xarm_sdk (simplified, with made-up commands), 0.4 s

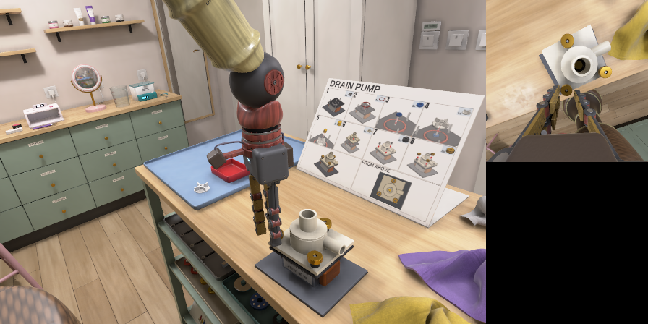R 522 -22 101, 1 0 -100, -38 -92 0, 32. Camera 209 -385 466, 54 73 -42, 77 -63 -11
arm.set_servo_cartesian([522.0, -21.6, 101.1, -179.9, -0.5, -22.5])
arm.set_gripper_position(203)

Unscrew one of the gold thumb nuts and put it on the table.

arm.set_servo_cartesian([530.3, -16.1, 101.3, -179.5, 0.0, -78.8])
arm.set_gripper_position(113)
